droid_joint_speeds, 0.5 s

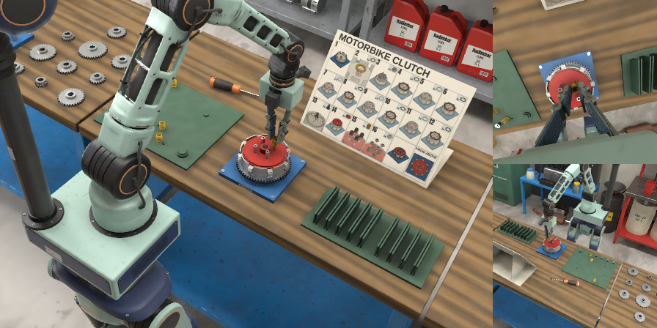R joints 8 27 -8 106 5 47 -19, 488 -120 1016, 0 0 -100, 1 -100 0, 17. Torso joints 431. Base. Camera -550 -662 2113, 59 36 -72, 56 -83 5

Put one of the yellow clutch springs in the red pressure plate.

[0.01, 0.04, 0.01, 0.01, 0.01, -0.06, -0.01, 0.92, 0.000, 0.000, 0.000, 0.000]
